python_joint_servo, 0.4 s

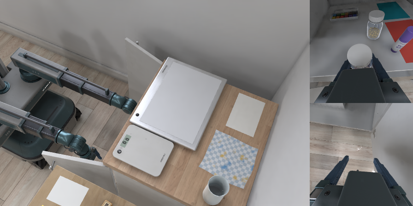R joints -4 78 63 0 -74 1, 655 -129 352, 27 1 -96, 5 -100 0, 80. L joints 0 111 154 0 -40 0, 898 169 428, 77 0 -64, 0 -100 0, 53. Torso joints 93. Camera 1172 -545 1997, -21 48 -85, 90 44 3
right.servo_j([-0.070, 0.078, 0.063, -0.004, -1.295, 0.016])
right.gripper.move(0.080)
left.servo_j([-0.002, 0.111, 0.154, -0.004, -0.696, 0.005])
left.gripper.move(0.053)
torso.move(0.093)

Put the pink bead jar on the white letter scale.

left.servo_j([-0.002, 0.109, 0.152, -0.004, -0.661, 0.005])
left.gripper.move(0.043)
